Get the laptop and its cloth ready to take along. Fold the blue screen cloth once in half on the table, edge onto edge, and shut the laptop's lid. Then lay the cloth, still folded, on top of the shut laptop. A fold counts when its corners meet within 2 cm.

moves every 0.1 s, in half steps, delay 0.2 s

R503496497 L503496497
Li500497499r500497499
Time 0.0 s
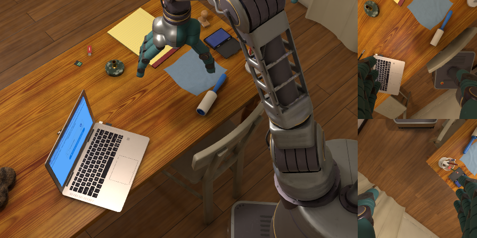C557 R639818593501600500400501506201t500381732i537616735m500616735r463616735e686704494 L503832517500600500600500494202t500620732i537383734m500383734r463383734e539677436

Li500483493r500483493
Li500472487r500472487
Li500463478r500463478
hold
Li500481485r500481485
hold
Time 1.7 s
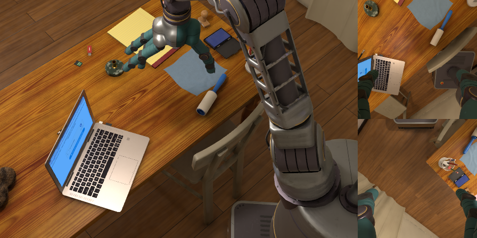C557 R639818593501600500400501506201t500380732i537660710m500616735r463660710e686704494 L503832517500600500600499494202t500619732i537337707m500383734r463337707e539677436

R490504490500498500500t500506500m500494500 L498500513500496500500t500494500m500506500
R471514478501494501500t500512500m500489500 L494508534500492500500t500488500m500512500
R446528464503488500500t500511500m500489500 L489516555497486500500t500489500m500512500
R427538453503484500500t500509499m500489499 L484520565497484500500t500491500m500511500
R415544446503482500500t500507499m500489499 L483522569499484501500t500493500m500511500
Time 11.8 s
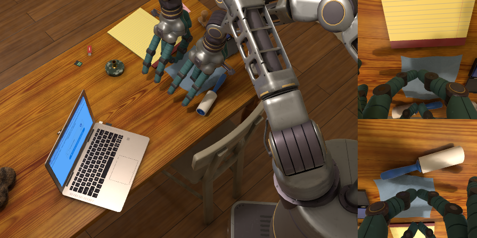C557 R531905560491599510429500430000t500485731i537639726m500510734r463644722e620754505 L505904586510599491571500570000t500515732i537355721m500490735r463355721e545748519

Ri500511492r500500499 Lt500514505i500504503m500488504r500504503
Ri500507495r500501500 Lt500546511i500513507m500456510r500513507
Ri500505496r500502499 Lt500578509i500521511m500422508r500521511
R501496499 Lt500586498i500523511m500417499r500521510
Lt500557493i500516507m500448494r500516507
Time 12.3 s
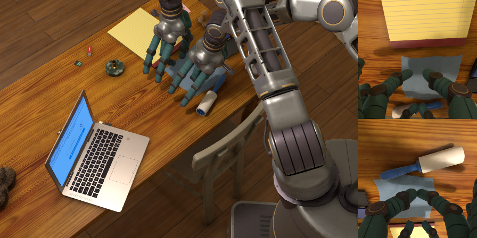C557 R531905560491599510429500430000t500485731i537649719m500510734r463645722e620754505 L505904586510599490571500570049t500540740i537363726m500462743r463363726e545748520

Rr500501499 Lt500533491m500473493
Rm500498500 Lt500518494m500482494
Rt500502500 Lt500511495m500488495
Lt500509496
Rt500501500 Lt500505498m500498499
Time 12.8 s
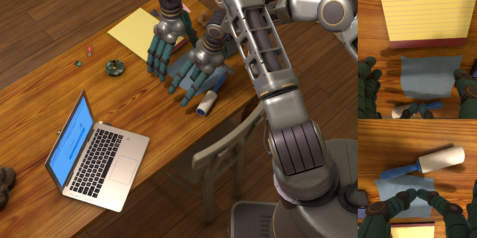C557 R531905560491599510429500430000t500485731i537649719m500510734r463645721e620754505 L505904586510599490571500570200t500615734i537383735m500387737r463382735e545748520

Rt500491503i500499500m500513504r500496502 Lt500501499
Rt500461510i500487507m500532509r500487507 Lt500499500
Rt500426510i500479511m500568509r500478511
Rt500412499i500477509m500576501r500477510
Rt500436493i500484505m500568493r500484507
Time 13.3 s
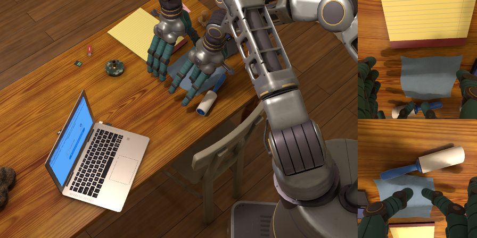C557 R531905560491599510429500430039t500464738i537637728m500532741r463637725e620754505 L505904586510599490571500570202t500619732i537383735m500383735r463383735e545748520

Ri500492502m500539492
Rt500481493m500523493
Rm500510496
Rt500491497i500499500
hold
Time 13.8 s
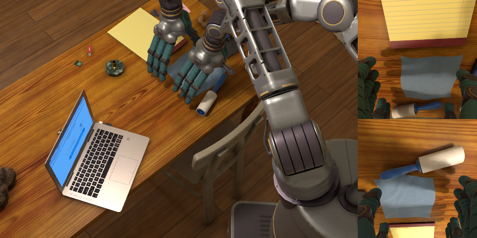C557 R531905560491599510429500430199t500386734i537618735m500613736r463617734e620754505 L505904586510599490571500570202t500619732i537383735m500383735r463383735e545748520

Rt500504499i500497500m500498500r500497500 L502496496t500497500i500503500m500503500r500503500
R497494497499500499500t500512500i500492500m500492500r500491500 L500494494503500503500t500492500i500509500m500508500r500509500
R493492498496500496500t500512500i500489500m500488500r500488500 L499492493504500504500t500488500i500512500m500512500r500512500
R492490497493500496500t500510500i500489500m500489500r500489500 L497490491504500507500t500490500i500511500m500511500r500511500
R490490496493500496500t500507500i500490500m500489500r500489500 L495492491504500507500t500492500i500511500m500511500r500511500
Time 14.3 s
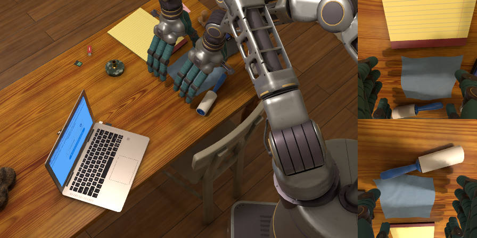C557 R530905560491599509429500430193t500389732i537610735m500610735r463610735e620755505 L504904586509599491571500570195t500614732i537390735m500390735r463390735e545748519

R492490497494500497500t500506500i500490500m500489500r500489500 L499492493504500507500t500494500i500511500m500511500r500511500
R492492497494500497500t500505499i500490499m500489499r500489499 L497492491504500507500t500494499i500511499m500511499r500511499
Rt500506499i500490499m500489499r500489499 Lt500493499i500511499m500511499r500511499
Rt500507500i500489500m500488500r500488500 L500494497t500492500i500511500m500511500r500511500
Rt500509500i500488500m500487500r500487500 Lt500491500i500513500m500513500r500513500
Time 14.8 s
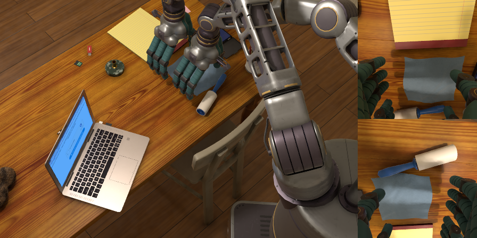C557 R528903559495600503429498430164t500399732i537593735m500592734r463591734e617761505 L503903584503600495571501570164t500601732i537408735m500409735r463408735e548742518

Rt500509500i500488500m500487500r500487500 Lt500491500i500513500m500513500r500513500
R501494499t500510500i500488500m500488500r500487500 Lt500490500i500512500m500512500r500512500
Rt500510500i500488500m500487500r500487500 Lt500490500i500513500m500513500r500513500
Rt500510499i500488500m500487500r500487500 Lt500489500i500513500m500512500r500512500
Rt500511499i500488500m500488500r500488500 Lt500489500i500512500m500512500r500512500
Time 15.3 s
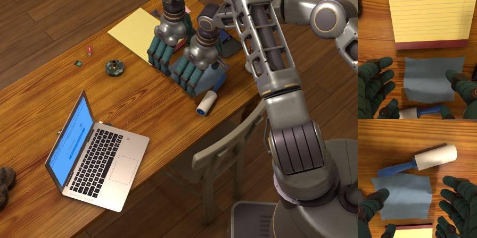C557 R528903559495600503429499430133t500411732i537575734m500573734r463572734e617762505 L503903584503600495571501570133t500589732i537427734m500427734r463427734e548742518

Rt500512500i500488500m500488500r500488500 Lt500488500i500512500m500512500r500512500
Rt500512500i500488500m500488500r500488500 Lt500488500i500512500m500512500r500512500
Rt500512500i500488500m500488500r500488500 Lt500489500i500512500m500512500r500512500
Rt500512500i500488500m500488500r500488500 Lt500489500i500512500m500512500r500512500
Rt500512500i500488500m500488500r500488500 Lt500488500i500512500m500512500r500512500
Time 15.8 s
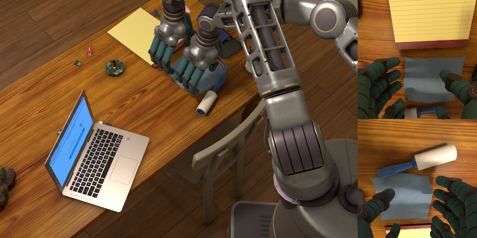C557 R528903559495600503429499430098t500427732i537556735m500554734r463553734e617762505 L503903584503600495571501570098t500572732i537446734m500446734r463446734e548742518

Rt500512500i500488500m500488500r500489500 Lt500488500i500512500m500512500r500512500
Rt500512500i500488500m500490500r500496500 Lt500488500i500510500m500510500r500510500
Rt500512500i500495500m500496500r500496500 Lt500488500i500505500m500505500r500505500
Rt500512500i500495500m500497500r500496500 Lt500488500i500503500m500503500r500503500
Rt500512500 Lt500487499
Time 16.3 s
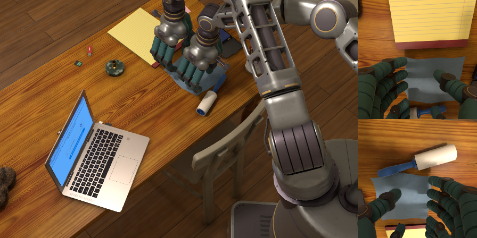C557 R528903559495600503429499430063t500445732i537538735m500536734r463539734e617762505 L503903584503600495571501570064t500556732i537463734m500463734r463463734e548742518

Rt500512500 Lt500487499
Rt500502500i500498500m500498500 Lt500498499i500502500m500502500r500502500
Rt500506498i500495499m500496499r500496499 Lt500494498i500505499m500505499r500505499
Rt500504500i500499500m500501500r500500501 Lt500497500i500500501m500500501r500501500
R500504497499500499500t500505499i500499500m500499500r500499500 L503504497501500501500t500496500i500501500m500501500r500501500
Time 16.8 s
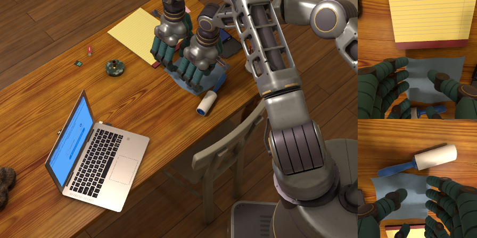C557 R528903559495600503429498430047t500458732i537535734m500534734r463535734e617762505 L503903584503600495571501570048t500542731i537466734m500466734r463465734e548742518

R500524497497500497500t500501501i500502501m500502501r500502501 L503522497503500503500t500501501i500498500m500498500r500498500
R500538497499500496500t500500501i500502500r500501500 L503536497504500504500t500501501
R500540497500500497500t500500501 L501536499t500499500i500498500m500498500r500498500
R500530497i500501500 L501528499504500502500t500498500
R502522496500500500500 L503518497t500498500
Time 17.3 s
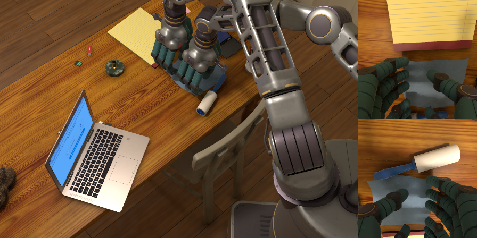C557 R528909559498600501429499430044t500462732i537534735m500534735r463534735e614768504 L503909584501600497571501570045t500540732i537466734m500466734r463466734e549744519

R501516499 L503516497
R502516496 L503516497
R501512499 L502514496
R500510497
Lt500498500i500501500m500501500r500501500
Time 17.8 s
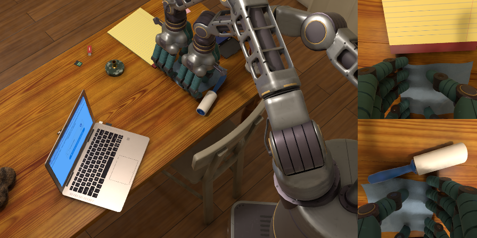C557 R528915559498600501429499430043t500463732i537535734m500534735r463535735e612774504 L503914584501600498571500570044t500537731i537465734m500465734r463465734e548747520

Lt500496499i500502500m500502500r500502500
Rm500501500
L502508496
L503504497
R503508497500500500500t500501500m500499500r500499500 L503502497500500500500t500496500i500502500m500503500r500502500
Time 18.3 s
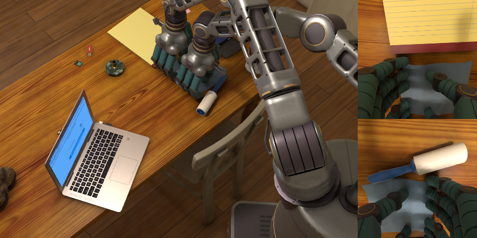C557 R528915559499600501429500430043t500463732i537535734m500534735r463535735e612775503 L503914584501600499571500571040t500535730i537467734m500467734r463467734e548747520

R504508499t500505499i500498500m500497500r500497500 L504502499t500492498i500505499m500505499r500504499
R506508500t500509498i500495499m500495499r500495499 L506502500t500492498m500505499r500505499
R507508502t500512496i500494498m500494498r500494498 L507500502t500492498i500505499m500505499r500505499
R508506503t500510497i500493498m500494498r500494498 L508500503i500504500
R508504500i500495499 Lt500496500i500504500m500503500r500503500
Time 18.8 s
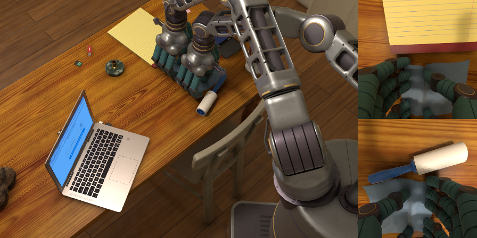C557 R528915560499600500429500430034t500468730i537533734m500531734r463531734e611776503 L503914584500600499571501571028t500527729i537470733m500471733r463471733e548747520

R508502500t500504500i500496500m500497500r500497500 L507498502t500497500i500504500m500503500r500503500
Ri500496501m500497501r500498500 Lt500497500i500504500m500503500r500503500
Rt500503500r500498500 Lt500499500
Ri500496500m500497500r500497500 Lt500501501m500501501
Rt500501500i500497500m500498500 Lt500503502i500500501m500500501r500500501
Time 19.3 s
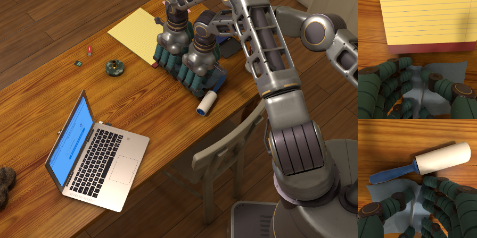C557 R528915560499600500429499430020t500477728i537527733m500525733r463526733e612775504 L504914585500600498571501571017t500522728i537475733m500476732r463475733e549748521

Rt500498502m500499501r500499501 Lt500504502i500499501m500499501r500499501
Rt500496502i500500501m500501501r500501501 Lt500504502
Rt500496502 Lm500499501r500499501
R504504499 Lt500504502i500499501
Rt500496502r500501501 Lm500499501
Ri500500501m500501501
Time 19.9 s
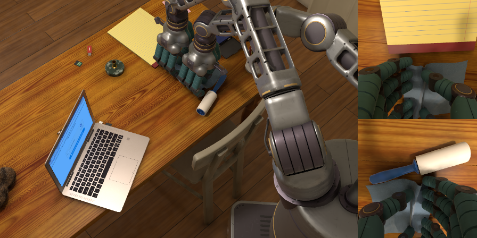C557 R528915560499600500429499430019t500476730i537525733m500524733r463524734e613775504 L504914585500600499571501571020t500524730i537475734m500476734r463475734e549747521

R506504500t500498501 L503504500
Rt500499501i500499501m500500501r500499500 L504506502t500501501i500501500m500501500r500501500
R507506502t500504499i500496500m500497500r500497499 L507506502t500500501m500500501
R508506503t500508498i500494499m500495499r500495499 L507506502t500497499i500502499m500502499r500503499
R510506504t500508497m500495498r500495498 L507506502t500493498i500505499m500504499r500505499
R508506503t500507498i500495499m500496499r500495499 L507506504t500492498i500506499m500505499r500505499
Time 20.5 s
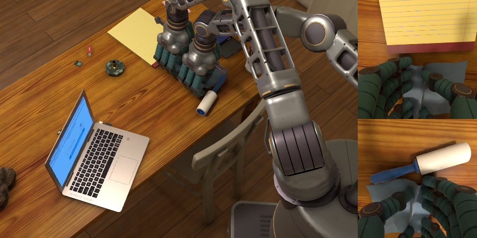C557 R529915561499600500429499430018t500477730i537524734m500523734r463523734e612776504 L504914586500600499571501571019t500524730i537475734m500476734r463475734e549748521

R510504502i500496500m500497500 Lt500493498
R510502502i500496500 L508504503t500495499i500504500m500503500r500503500
R508502503t500502500i500496500m500498500r500498500 L508504503t500496499i500503500m500503500r500503500
R508502503t500503500m500498500r500498500 L510504504i500503500m500503500r500503500
R508502503i500497500m500498500r500498500 L508502503t500497500i500503500
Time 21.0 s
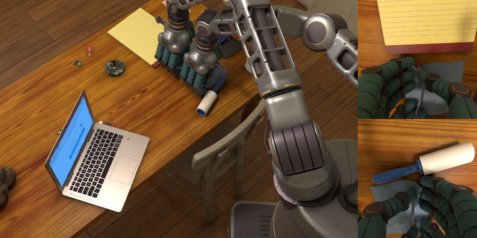C557 R530915562499600500429499430004t500485728i537518733m500517733r463518733e613776505 L505914587500600498571501571005t500515728i537481733m500482732r463481733e550748521

R508502503m500497500r500498500 L508502503i500503500m500502500r500502500
R508502503t500502500i500497500r500497500 L508502503t500498500m500502500r500502500
R508502503t500502500m500497500 L510502502t500498499i500503500m500502500r500502500
Rt500503499i500498500r500498500 Lt500497499m500503500r500502500
R506500497t500503499i500498500m500497500r500498500 L507500499
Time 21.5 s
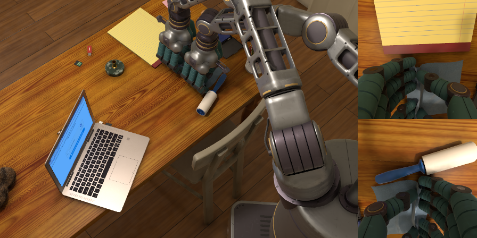C557 R531915563499600500429499430000t500487728i537515732m500515732r463514733e614776505 L506914588500600498571501571000t500512728i537485732m500485732r463485732e551749522

Rt500504499m500496500 L504500499
R506498497 L504498499i500501500m500503500r500501500
Ri500499500r500499500 Lr500501500
R503498497t500505499i500498500m500495499r500498500 L503496497t500497499i500501500
R503496497 L503496497t500496499r500501500
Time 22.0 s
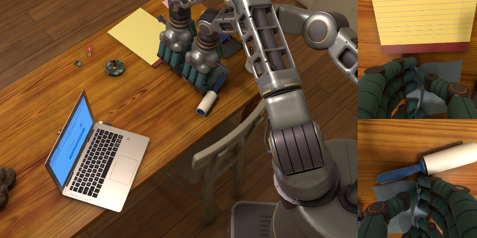C557 R531915563498600501429499430000t500487729i537513732m500515733r463512733e614775505 L507914588500600498571501571000t500512728i537487732m500485733r463487732e551749522

R503494497t500505498 L503494497i500501500m500504499
R503494497t500506498i500498500m500494499r500498500 L503492497r500501500
R503492497m500493498 L501490499i500501500r500501500
R503488497 L501488499t500496499i500501500m500505499
R503484497t500506498i500499500 L501484499r500501500
R501480499m500492498r500499500 L501480499i500501500
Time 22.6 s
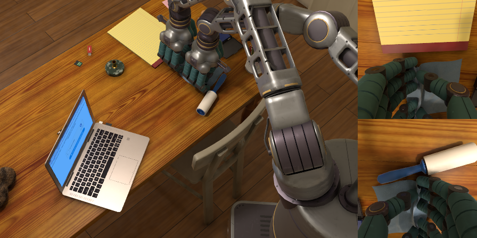C557 R531914563499600501429500430000t500488729i537510732m500516734r463509733e615774505 L507913588501600499571501571000t500511728i537488732m500484733r463488732e551748521

R500478497i500499500 L500476497t500495498i500501500m500506498r500501500
R499474493501500501500t500507497 L497474494499500499500r500501500
R497470489503500503500i500499500m500491497r500499499 L495470491497500497500i500501500
R495468486504500504500 L489468488496500496500r500501500
R493468484504500504500 L488468487494500494500
